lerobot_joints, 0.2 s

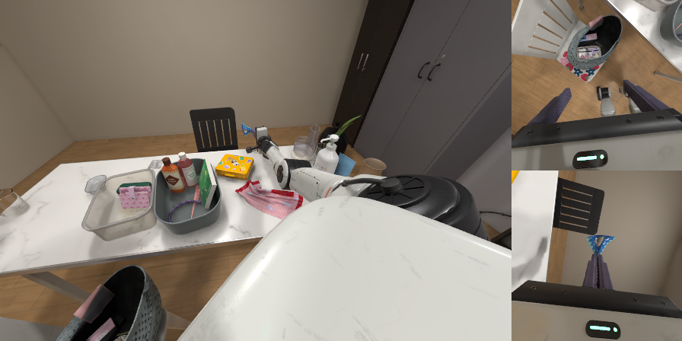R joints 49 34 37 19 121 -12 135, 658 -776 875, 80 -58 -11, 12 -3 99, 2. L joints 127 39 -110 105 -61 88 -120, 420 170 1042, 0 0 -100, 0 -100 0, 128. Torso joints 331. Camera 121 -69 1311, 46 -62 -63, -80 -59 0
{"right_j1.pos": 48.6, "right_j2.pos": 33.9, "right_j3.pos": 37.0, "right_j4.pos": 18.8, "right_j5.pos": 121.5, "right_j6.pos": -12.4, "right_j7.pos": 135.0, "right_grip.pos": 1, "left_j1.pos": 127.3, "left_j2.pos": 39.0, "left_j3.pos": -110.1, "left_j4.pos": 104.8, "left_j5.pos": -61.5, "left_j6.pos": 87.8, "left_j7.pos": -119.8, "left_grip.pos": 100, "t1.pos": 330.8}

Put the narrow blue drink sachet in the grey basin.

{"right_j1.pos": 45.0, "right_j2.pos": 36.8, "right_j3.pos": 22.6, "right_j4.pos": 23.3, "right_j5.pos": 111.7, "right_j6.pos": -16.1, "right_j7.pos": 141.6, "right_grip.pos": 2, "left_j1.pos": 127.2, "left_j2.pos": 39.0, "left_j3.pos": -110.2, "left_j4.pos": 104.9, "left_j5.pos": -61.6, "left_j6.pos": 87.6, "left_j7.pos": -119.7, "left_grip.pos": 100, "t1.pos": 332.5}
